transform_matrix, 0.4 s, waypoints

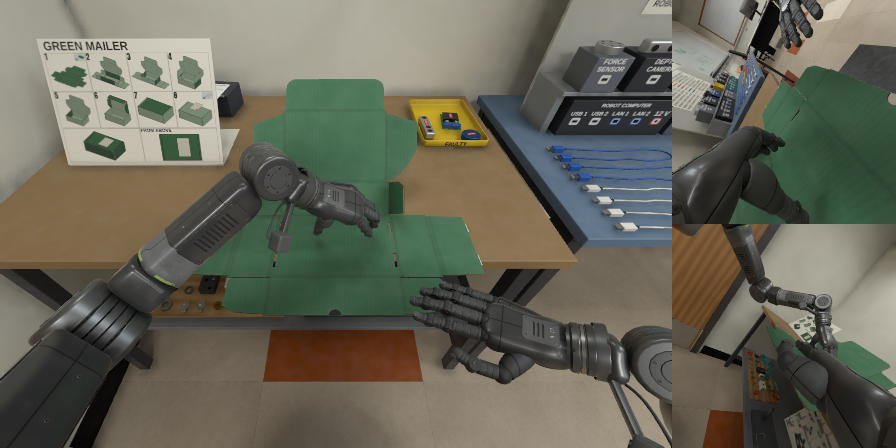R 340 -192 794, 19 42 -89, 37 81 46, 43, tips 56 91 68, 27 145 96, 5 153 102, -18 144 98, -39 125 84. L 566 -16 815, 34 -4 -94, 2 100 -4, 93, tips 15 7 125, 21 -100 126, 4 -101 125, -13 -102 122, -28 -100 104. Base. Head 0 37. Camera 164 -2 1260, 69 0 -73, 0 -100 0
right matrix: -0.909 0.370 0.191 0.340 0.416 0.806 0.421 -0.192 0.002 0.462 -0.887 0.794; gripper: 0.043; thumb: 0.056 0.091 0.068; index: 0.027 0.145 0.096; middle: 0.005 0.153 0.102; ring: -0.018 0.144 0.098; little: -0.039 0.125 0.084
left matrix: -0.940 0.021 0.341 0.566 0.007 0.999 -0.042 -0.016 -0.341 -0.038 -0.939 0.815; gripper: 0.093; thumb: 0.015 0.007 0.125; index: 0.021 -0.100 0.126; middle: 0.004 -0.101 0.125; ring: -0.013 -0.102 0.122; little: -0.028 -0.100 0.104
base: 0.000 0.000 0.000
head: 0.001 0.645

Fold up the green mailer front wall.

right matrix: -0.913 0.298 0.279 0.312 0.408 0.661 0.629 -0.123 0.003 0.688 -0.725 0.722; thumb: 0.054 0.091 0.068; index: 0.028 0.146 0.093; middle: 0.004 0.153 0.102; ring: -0.018 0.145 0.097
left matrix: -0.964 0.018 0.265 0.570 0.010 0.999 -0.033 -0.016 -0.266 -0.029 -0.964 0.787; index: 0.021 -0.102 0.126; little: -0.028 -0.101 0.105
